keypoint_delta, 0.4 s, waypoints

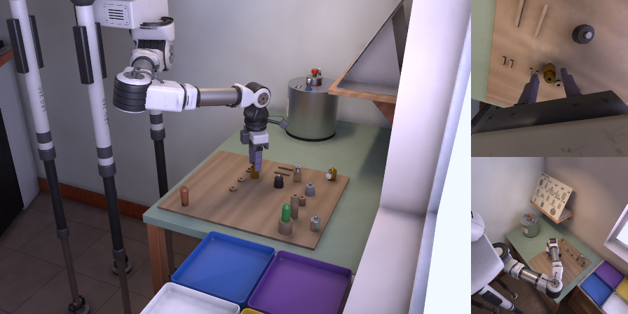R 61 684 1292, 0 100 1, 26 0 -97, 44. Base. Camera 741, 0 46 89, 100 0 0

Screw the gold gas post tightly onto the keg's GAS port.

R500519500500500500500499500 B500500500
